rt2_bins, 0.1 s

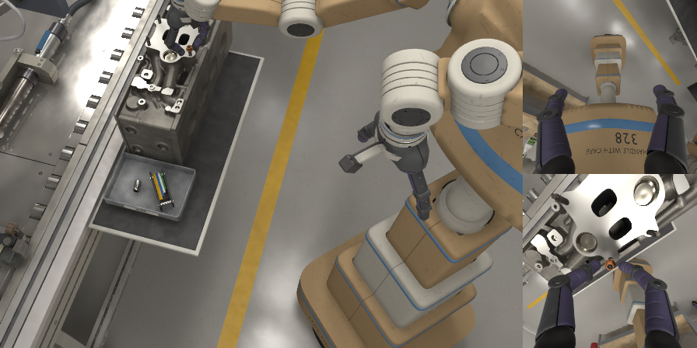R 377 -630 1120, 3 -4 -100, -100 -9 -2, 26, tips 0 -22 146, 0 21 146. L 313 -24 1416, -18 0 -98, 0 -100 0, 126, tips 0 75 146, 0 -74 147. Camera 681 193 2117, -25 -39 -88, -86 50 2

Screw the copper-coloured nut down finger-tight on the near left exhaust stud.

0 128 128 128 126 129 172 202 128 128 128 128 128 128 128 128 128 128 128 128 0 128 128 128 128 128 128
